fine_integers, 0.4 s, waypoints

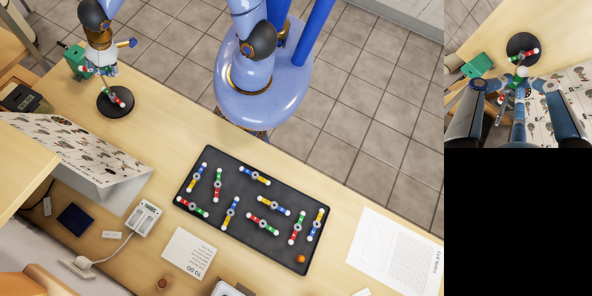R 223 -441 208, -4 -24 -97, 97 21 -9, 8, tips 0 -18 146, 7 7 143, -5 7 141. Base. Camera 677 28 961, -38 -5 -92, -28 96 6
22312,-44112,20842,18685,23465,-3269,791,0,-1788,14552,656,662,14268,-490,714,14143,0,0,0

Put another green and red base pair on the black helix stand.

22401,-44254,12427,18670,23449,-3269,0,0,113,13551,-943,-499,13004,776,-446,13086,10,3,0
